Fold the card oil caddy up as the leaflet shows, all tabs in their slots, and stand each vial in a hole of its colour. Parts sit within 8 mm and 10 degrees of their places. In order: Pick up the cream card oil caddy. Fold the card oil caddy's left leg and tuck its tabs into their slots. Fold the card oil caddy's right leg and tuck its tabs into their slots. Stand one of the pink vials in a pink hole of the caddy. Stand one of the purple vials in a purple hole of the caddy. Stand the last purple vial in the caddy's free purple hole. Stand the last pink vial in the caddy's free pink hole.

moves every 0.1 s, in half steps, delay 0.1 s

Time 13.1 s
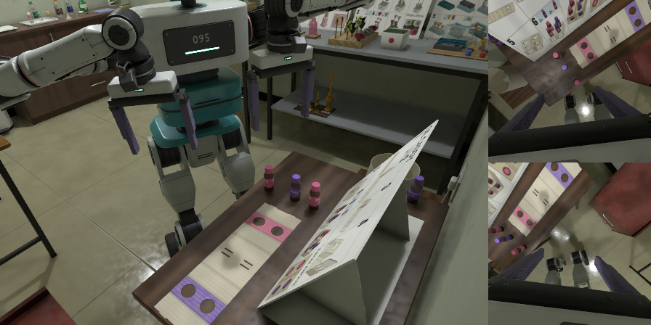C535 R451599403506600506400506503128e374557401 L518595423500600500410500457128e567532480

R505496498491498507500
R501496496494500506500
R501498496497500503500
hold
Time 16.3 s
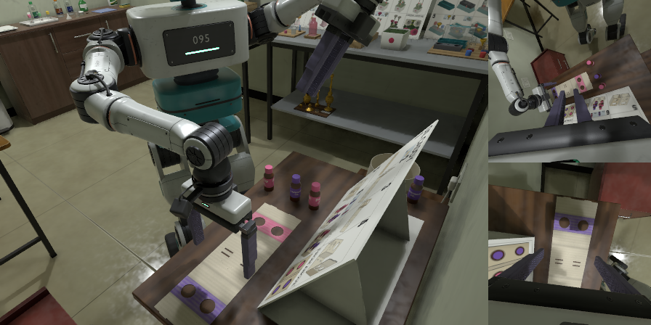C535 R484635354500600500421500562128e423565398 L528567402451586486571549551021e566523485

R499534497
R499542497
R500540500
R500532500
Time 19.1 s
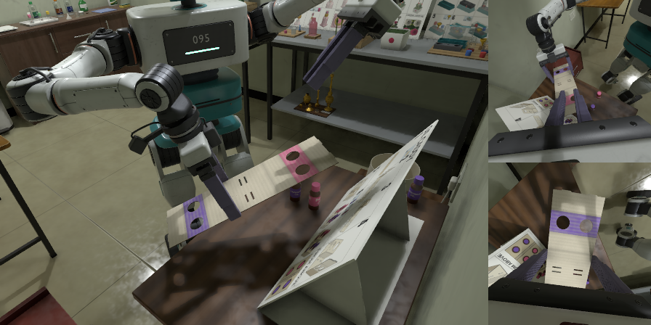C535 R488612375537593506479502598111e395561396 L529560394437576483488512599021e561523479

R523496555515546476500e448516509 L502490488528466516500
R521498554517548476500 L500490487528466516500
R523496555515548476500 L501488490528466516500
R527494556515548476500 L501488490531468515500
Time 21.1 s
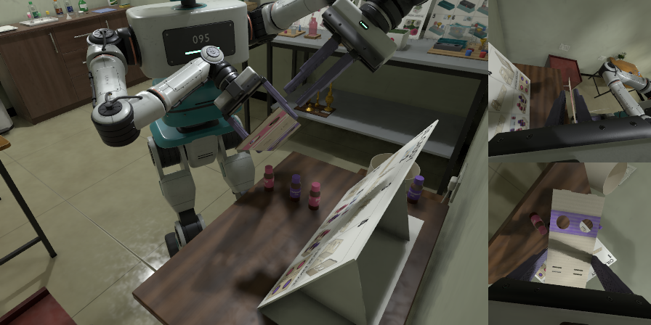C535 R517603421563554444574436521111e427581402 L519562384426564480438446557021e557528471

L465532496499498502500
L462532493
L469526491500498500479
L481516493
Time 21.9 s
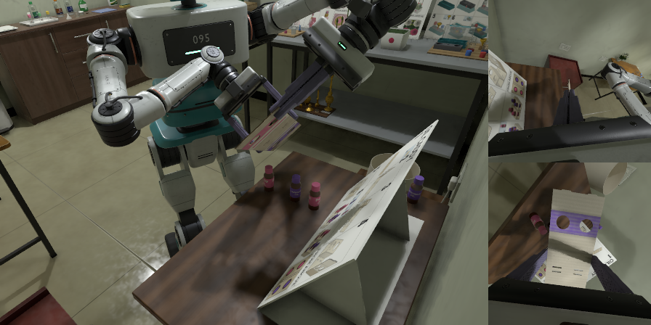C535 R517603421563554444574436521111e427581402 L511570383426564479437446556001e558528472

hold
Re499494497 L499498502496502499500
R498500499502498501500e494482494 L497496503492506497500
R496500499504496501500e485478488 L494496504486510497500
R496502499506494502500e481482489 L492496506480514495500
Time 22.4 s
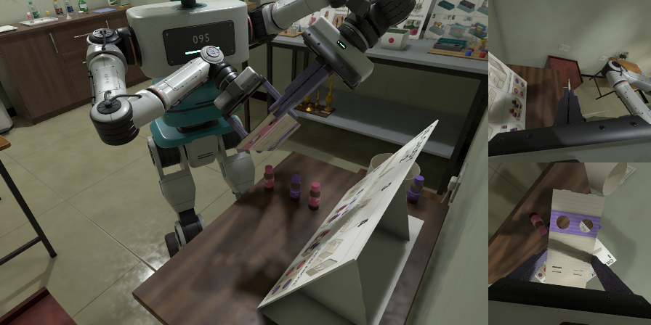C535 R517603421563554445574436521111e427579402 L511569383426564479438448559001e558528473

R496500501508492501500 L490494509475520493500
R494500500510492501500 L487492512471524492500
R494502500509490503500 L487494512467526491500
R494502500509490503500 L489496513465528490500
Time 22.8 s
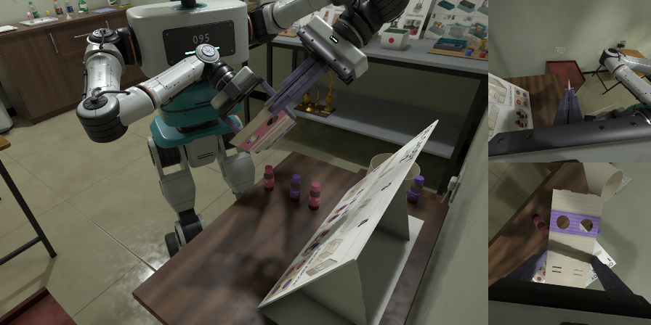C535 R516603421565558451574436522111e421576400 L509568385426563478446463575001e561527475

R494502500509490503500 L490496516465528490500
R492502499509488503500 L490498516463528489500
R492502499511488504500 L490500518462530487500
R494500500512490502500 L491502520460532486500
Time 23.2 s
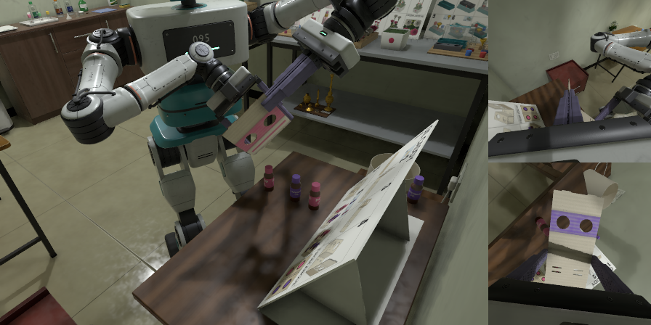C535 R514604421567563461574437524111e414576398 L506567388426563476462491592001e565527479

R492502497509490503500 L493504521458534486500
R492500497509490503500 L493504521458534486500
R492500497509490503500 L495508520458534486500
R492500497510490501500e469490498 L498510518458534486500
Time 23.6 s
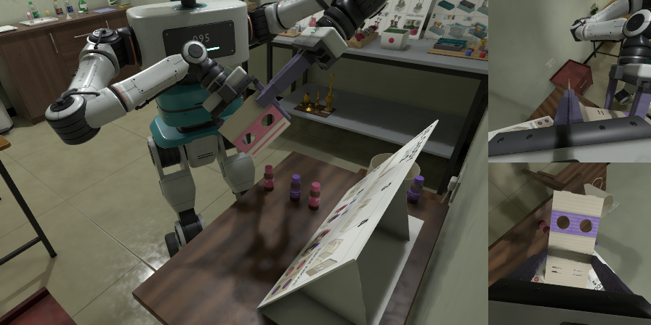C535 R513604421568568473573437526111e407575397 L504568393427563474487524596001e569529484

R493500495510490501500e469490498 L500512519457536483500
R493498495510490501500 L500514519455538482500
R491498495510490501500 L502518518452540481500
R493498495508490501500 L505520517450542480500
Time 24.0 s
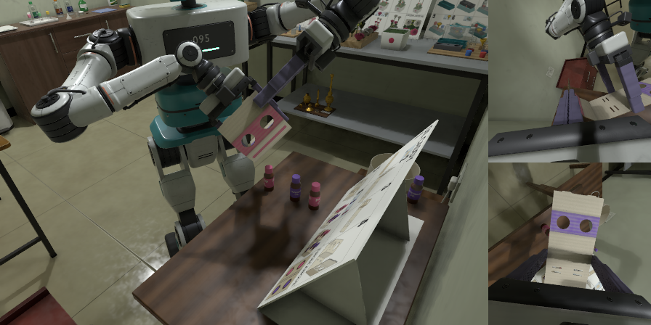C535 R511604420567572484573438527111e401573397 L504571397427563473517555582001e573533487

R493498495508492501500 L507522517450542479500
R493498495508490501500 L507522517450542479500
R491500495510490501500 L507522515450544479500
R492500497510490501500 L509524516450544479500e514524513
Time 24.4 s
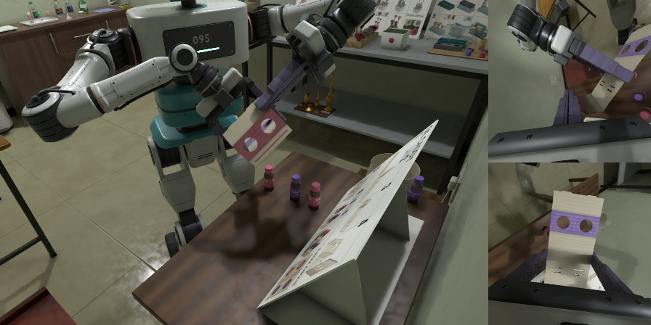C535 R509604419567574495572437529111e396573397 L505575400428563471548575545001e578539491

R491500497509490503500 L510526514450544479500e514524515
R492500497509488503500 L512526513450544479500e514528515
R493502495509488503500 L514528509448544478500e512530513
R493502495509488503500 L514528509447548477500
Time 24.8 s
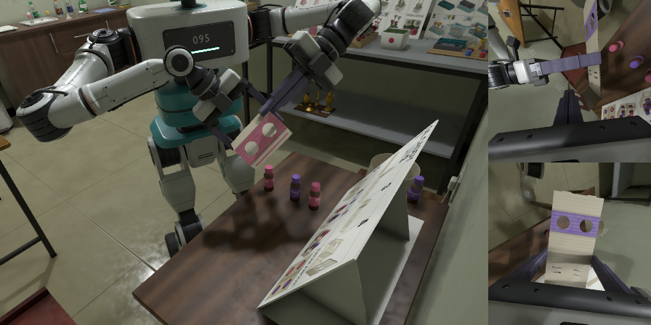C535 R508604419565576506571437530111e394573397 L507581403429564470568573495001e581545494

R491500495509490503500 L516528508443550474500
R491500495509490503500 L517528506441552473500
R493502495509490503500 L515522501445548475500
R495502496509490503500 L511516499451544477500
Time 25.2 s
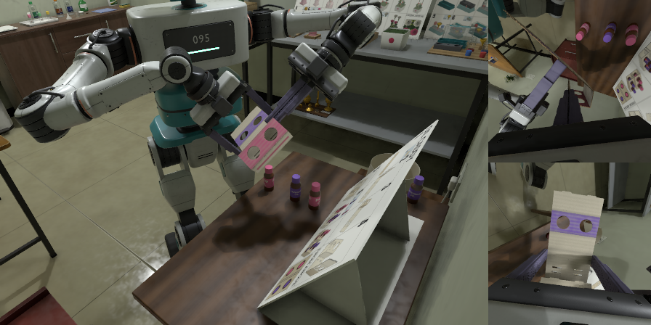C535 R506604418562577517570436532111e393574397 L510587405430564468568546442001e583552497

R494500498508492503500 L507512505451544477500
R494500498506494502500 L504510508453542477500
R496500499506496502500 L499506510469528485500
R497500497504496501500 L496502511486514493500
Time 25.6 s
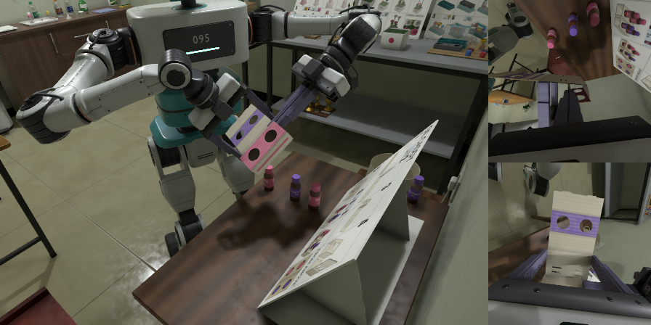C535 R505604417559577526569436533111e393574397 L512591406431564467546503411001e584558498

R499500497502498501500 Le502492507
R500502500
L500498500
hold
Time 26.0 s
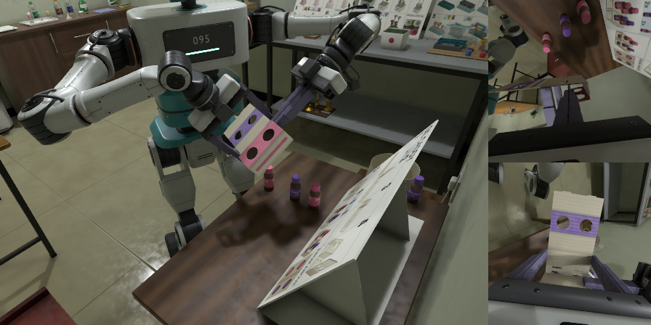C535 R505604417558577527569436533111e394575397 L511591407431564467543499410001e584557499

hold
L501502504
L500502506
L502502505
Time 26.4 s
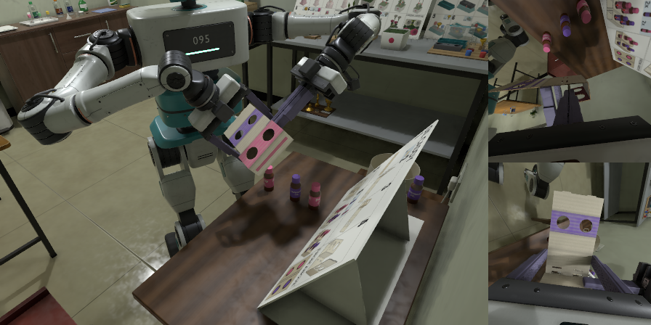C535 R505604417558577527569436533111e394575397 L511591407431564467543499410001e584557499

L503504503
L506504502
L506504502
L504502501
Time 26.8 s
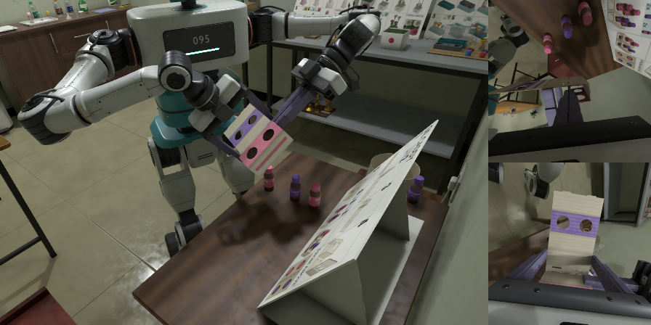C535 R505604417558577527569436533111e394575397 L512592408431564467542499409001e585557500

hold
L502500501
hold
R498500499500500500517
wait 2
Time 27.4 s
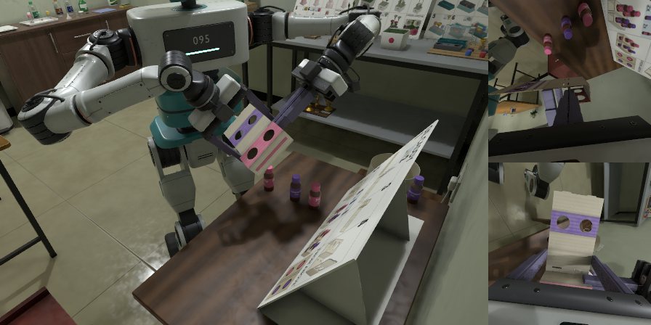C535 R505604417558577527569436533111e394575397 L512593408431564467542499409001e585558500

hold
R502498501
hold
R498496499
R482476490498500499500
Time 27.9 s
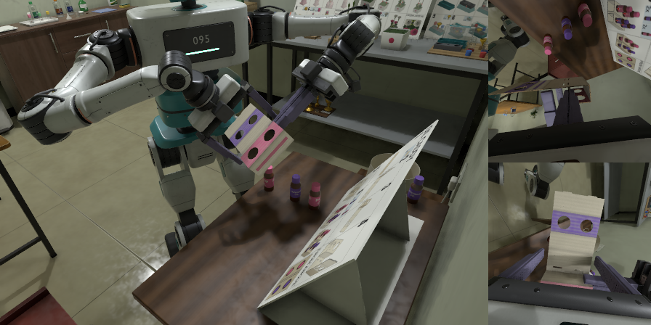C535 R505604417558577527569436533128e394575397 L512593408431564467542499409001e585558500

R471454475496502499500
R478450452496504499500
R496460433
R518480424498502499500
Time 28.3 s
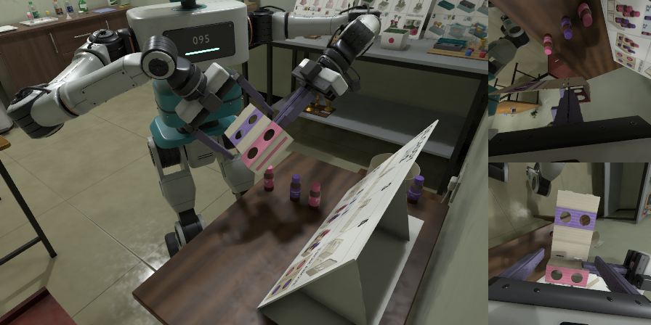C535 R500595409559577524569436533128e390571397 L512592408431564467542499409001e585558500

R538504428496502499500
R545528461
R545544492
R538544507
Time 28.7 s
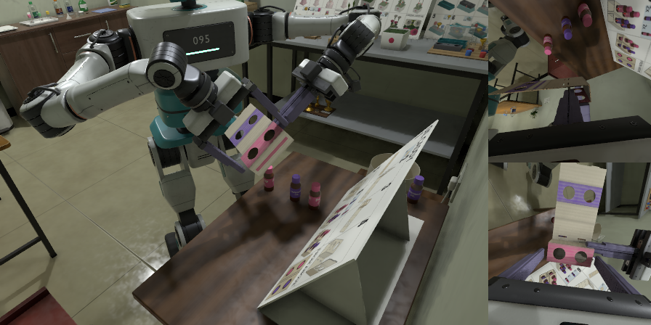C535 R508597397560577524569436534128e398570396 L512593408431564467542499409001e585558500

R527534507500502500460
R515520505500502500460
R504506501499502497460
hold
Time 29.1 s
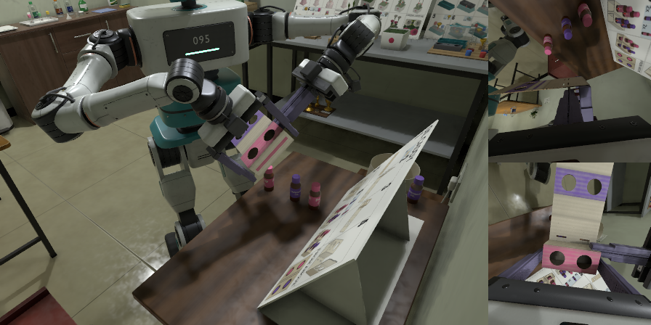C535 R513603398560577523569436533126e402573397 L512593408431564467542499409001e585558500

R499498502500500500460
R500500500501500503490
R500500500500500500490 L502500501500500500514
R498500499500500500490 L502500501500500500509
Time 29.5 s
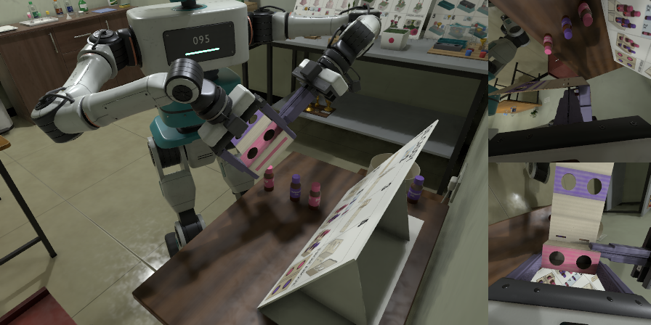C535 R513603399560577523569436533111e402574397 L512593408430564467542500409001e585558500

R498500499 L500500500
hold
L504498501
L516486508
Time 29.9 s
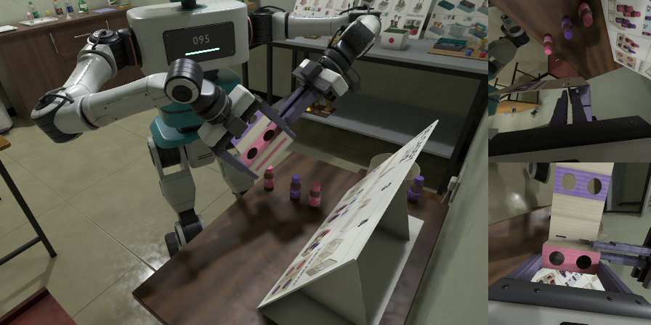C535 R513603399560577523569436533111e402574397 L512593408430564467542500409010e585558500

L528472516498502499500
L529468525489510494500
L523472531480520491500
R496500492 L504484537467532486505
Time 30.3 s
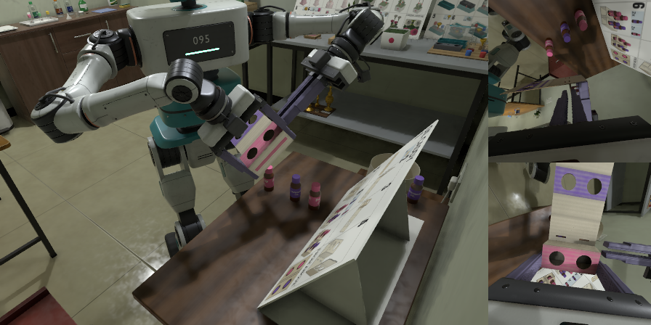C535 R513603399560576523569436533111e402574397 L518587412431564467537493408010e586557504

R493502483 L486500540458542481504
R491502478502502501500 L478506539454548480500
R492500474502504501500 L477504541452548479505
R490500473502504501500 L479504541452548479500
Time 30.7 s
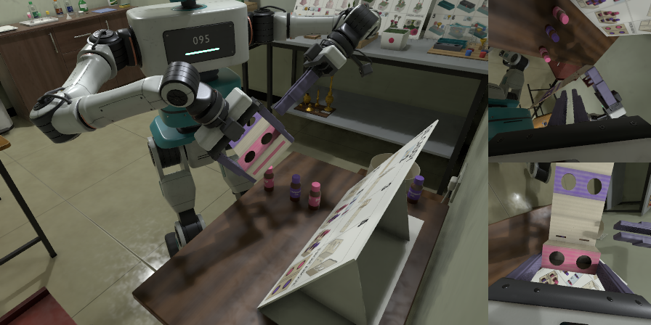C535 R511604394560576523570436531111e401574397 L515586422429563469499455411014e588560512

R490500475502504501500 L479506541452548479504e504504525
R490502473e496498501 L479506541452548479500e504506525
R490502473502502501500e498494499 L479504541452548481506e503510522
R491502476501504503500 L479504541452548481500
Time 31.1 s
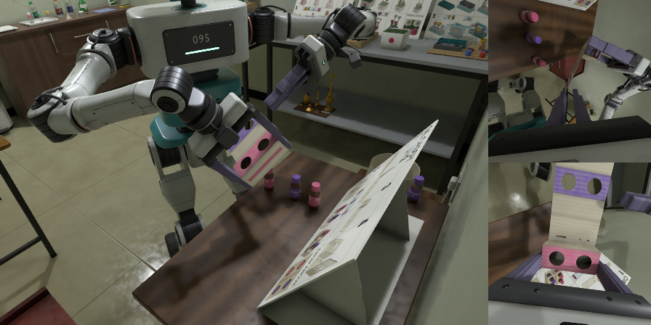C535 R509604389561576522571435529111e400573397 L511587430428563471465432436020e588562516

R493502478501504503500 L480506540454546480500
R496500488 L478510528465536484500
L478514516476524490500
L485508507487512495500
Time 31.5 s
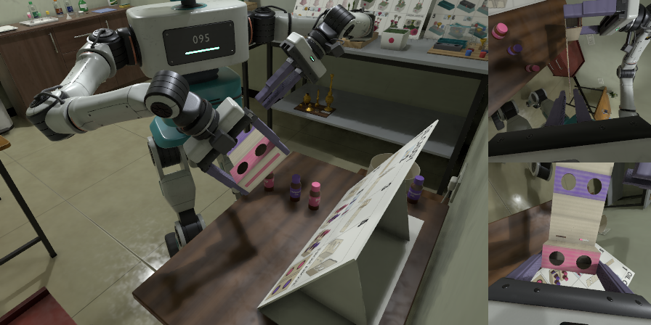C535 R508604385560577522572436527111e400572397 L506589437428564473442423473020e589564520

L496502501496504499500
hold
hold
L488510498502498501500
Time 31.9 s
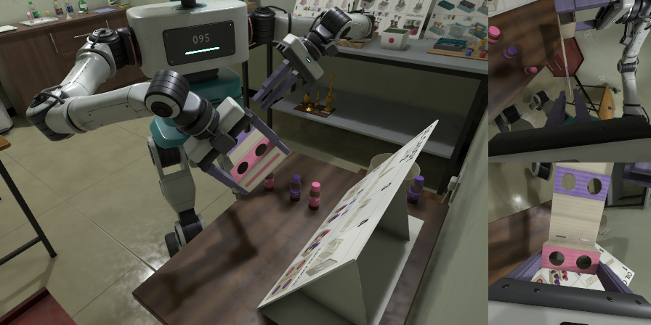C535 R508604385560577522572436527111e400572397 L505590438428564473440423478020e589564520

L474520495504498501500
L470522494
L473522493
L475520491
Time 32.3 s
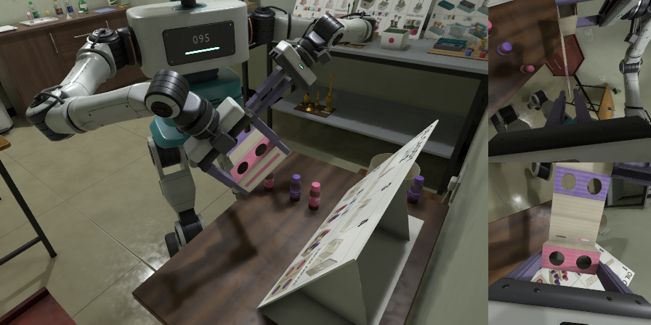C535 R508604385560577522572436527111e400572397 L500594437428564474440423476020e588566517

L479516493500498500480
L489510496
hold
hold
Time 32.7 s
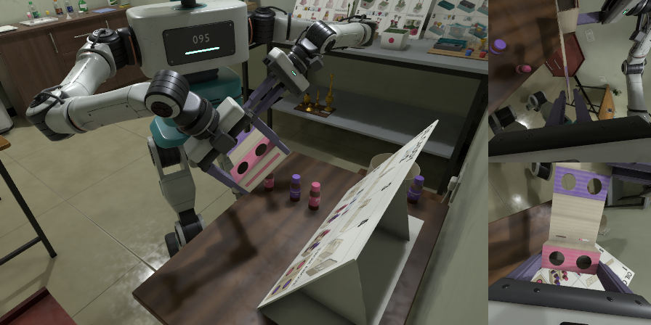C535 R508604385560577522572436527111e400572397 L496597436428564473441423476020e588567514

hold
L500500500
L500500500502500501500
L498498499504498501500
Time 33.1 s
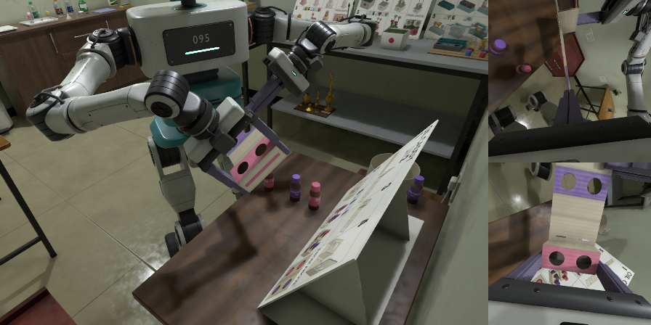C535 R508604385560577522572436527111e400572397 L496597436428564473441423476001e588567514

R501500503 L496496499508494503500
R501498503498500499500 L494490498515488505500
R502498505496502499500 L491486497521482507500
R502498505494502498500 L487482495526476509500e501480490
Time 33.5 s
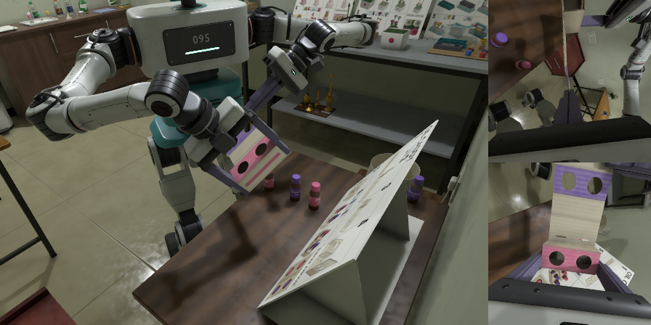C535 R508604385561577521572436527111e400572397 L495595435428564473445424465001e588566513

R502498505495502496500 L487480494531470513500
R502498505494504498500 L489478490537468515500
R502498505494504498500 L489478488537466515500
R502498505495504496500 L489480488537466515500
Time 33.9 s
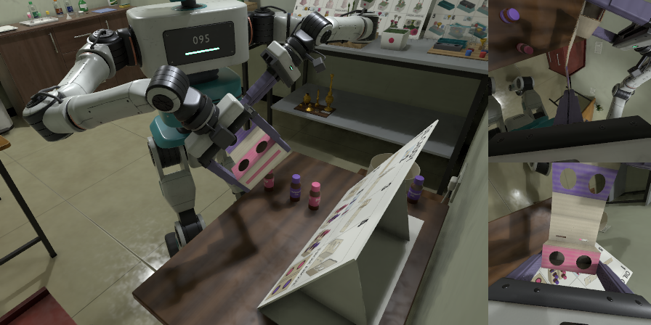C535 R509603387562577517571436528111e398573397 L493591433428564473464432436001e587562510

R502500505495504496500 L490480486539464516500
R502498505492504497500 L493480483541462516500
R503498503492504497500 L494482481542460519500
R502500505492504497500 L496482480544460520500e493476483
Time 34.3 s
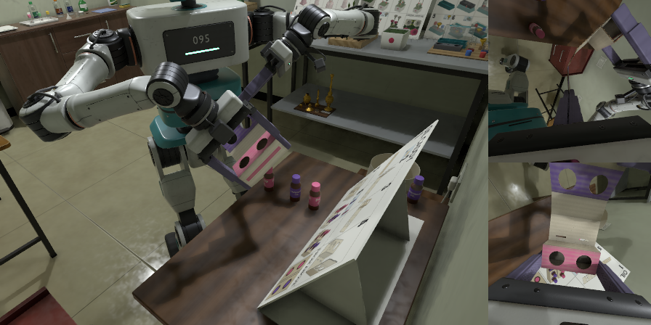C535 R509603388564576512571435529111e395573397 L491586429429565472498458409001e586557505

R502500505492504497500 L499484478544458520500
R502500505492504497500 L501488479544458520500
R503500503492504497500 L503490478544458520500
R505498504493504495500 L508490477546456520500
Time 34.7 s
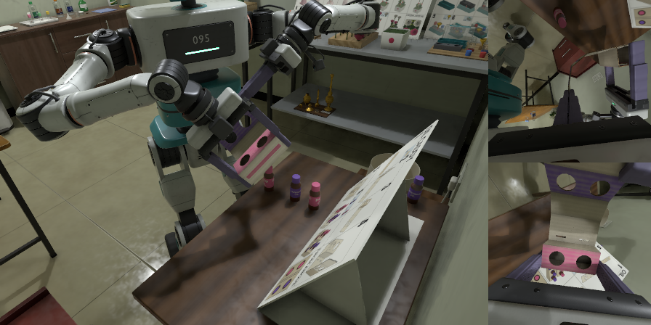C535 R509602390566575507570436530111e394573397 L491584424429565471532492406001e585553502

R502498505493506495500 L509494480550454521500
R502500505492504497500 L512496479551452524500
R502500505492504497500 L514500479551450524500e496480499
R504498506493504495500 L518502479552448522500
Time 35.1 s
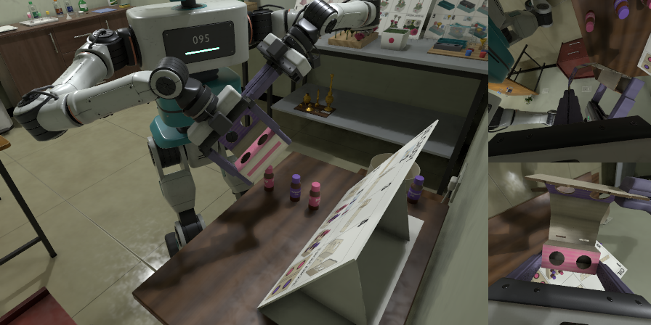C535 R510602391567574503570436530111e393572397 L493583420429564471558529424001e584551501

R504498506495504496500 L520504479553448523500
R502500505494504498500 L522506480553448525500
R502498505492504497500 L521508482553448525500
R502498507492504497500 L522510484553448525500
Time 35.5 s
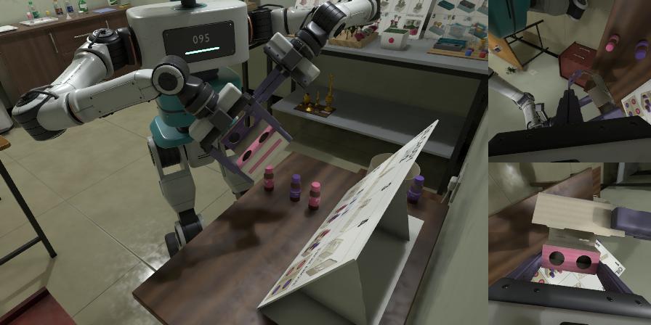C535 R510601392568573498570436531111e392572397 L498584416430564470571563470001e584547501

R502500507495504496500 L525514488553448525500
R504500506495504496500 L527516490555446525500
R502498505494504498500 L527516490557444526500
R502498507494504498500 L527520495559442527500e499482510
